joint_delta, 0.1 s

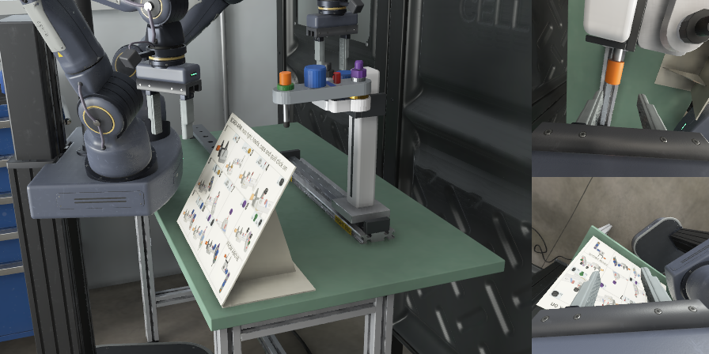R joints 16 -23 -14 118 -23 75 97, 209 -403 331, 0 0 -100, -84 54 0, 60. L joints -22 54 28 46 -38 97 -24, 548 -38 370, 1 0 -100, -91 -40 -1, 51. Torso joints 582. Base. Camera 346 -1575 664, 3 94 -34, 100 -3 -2

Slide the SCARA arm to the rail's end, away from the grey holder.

R500500500499500500500500 L531394502656538459610500 B500500500
